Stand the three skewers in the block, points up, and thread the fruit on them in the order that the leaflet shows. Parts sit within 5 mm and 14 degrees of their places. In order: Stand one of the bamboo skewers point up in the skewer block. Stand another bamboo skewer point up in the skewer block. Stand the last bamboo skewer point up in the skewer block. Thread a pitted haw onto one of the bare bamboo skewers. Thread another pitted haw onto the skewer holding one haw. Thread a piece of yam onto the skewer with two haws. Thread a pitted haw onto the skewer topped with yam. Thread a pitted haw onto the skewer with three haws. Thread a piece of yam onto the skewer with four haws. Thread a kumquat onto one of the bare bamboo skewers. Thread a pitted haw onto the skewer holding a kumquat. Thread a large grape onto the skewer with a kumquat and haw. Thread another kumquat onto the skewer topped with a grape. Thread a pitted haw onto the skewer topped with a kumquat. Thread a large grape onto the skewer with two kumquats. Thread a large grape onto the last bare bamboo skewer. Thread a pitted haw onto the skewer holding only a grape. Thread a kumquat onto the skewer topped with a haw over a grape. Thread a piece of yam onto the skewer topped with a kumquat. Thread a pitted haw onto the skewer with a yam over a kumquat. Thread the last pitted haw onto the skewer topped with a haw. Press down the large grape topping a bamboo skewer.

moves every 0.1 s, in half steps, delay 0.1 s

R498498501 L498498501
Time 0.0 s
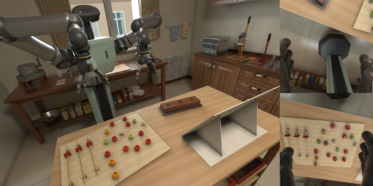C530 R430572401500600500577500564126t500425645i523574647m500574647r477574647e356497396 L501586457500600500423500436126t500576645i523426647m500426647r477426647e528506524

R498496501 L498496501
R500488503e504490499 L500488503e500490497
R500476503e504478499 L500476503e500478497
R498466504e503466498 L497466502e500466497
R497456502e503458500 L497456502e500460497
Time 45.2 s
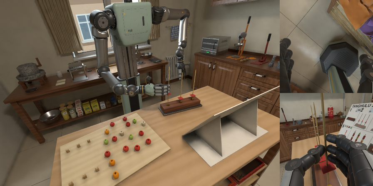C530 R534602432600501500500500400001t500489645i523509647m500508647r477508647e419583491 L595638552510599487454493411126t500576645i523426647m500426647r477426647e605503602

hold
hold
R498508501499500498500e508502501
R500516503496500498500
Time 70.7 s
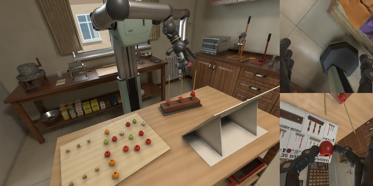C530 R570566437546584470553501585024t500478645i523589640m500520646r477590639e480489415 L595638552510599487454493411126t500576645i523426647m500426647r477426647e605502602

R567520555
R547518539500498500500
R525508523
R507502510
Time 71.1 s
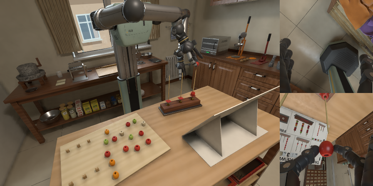C530 R582569446545584471553501585024t500478645i523589640m500520646r477590639e492492423 L595638552510599487454493411126t500576645i523426647m500426647r477426647e605502602

R500500503500500497500
hold
hold
R497498502
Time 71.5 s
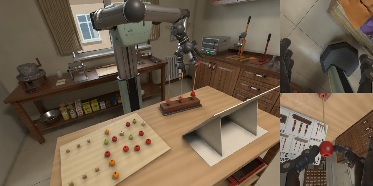C530 R582570446546584471553500585024t500478645i523589640m500520646r477590639e492493424 L594638552510599487454493411126t500576645i523426647m500426647r477426647e605502602

hold
R494498502
hold
hold
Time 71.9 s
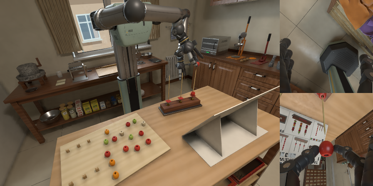C530 R582570447546584471553501585024t500478645i523589640m500520646r477590639e492493423 L595638552510599487454493411126t500576645i523426647m500426647r477426647e605502602

hold
hold
R497508502
R497518502
R496524501
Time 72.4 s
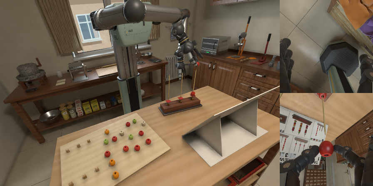C530 R582572447546584471553500585024t500478645i523589640m500520646r477590639e492494424 L595638552510599487454493411126t500576645i523426647m500426647r477426647e605502602

R496528498
R496530498
R497534500e502516506
R496550501e505522504
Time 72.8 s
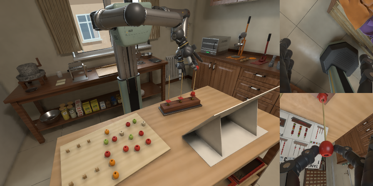C530 R582579446546584471553501585024t500478645i523589640m500520646r477590639e493498424 L595638552510599487454493411126t500576645i523426647m500426647r477426647e605502601

R496568501
R494584499
R496588498m500495499
R496590498
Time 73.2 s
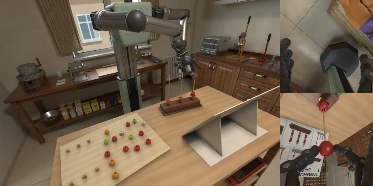C530 R582594446546584471553501585024t500478645i523589640m500520646r477590639e493508425 L595638552510599487454493411126t500576645i523426647m500426647r477426647e605502601

R496584501
R496574501e505538514
R496558501t500503499i500504497m500495499r500503498
R496538501t500501500i500501499m500498500r500501499
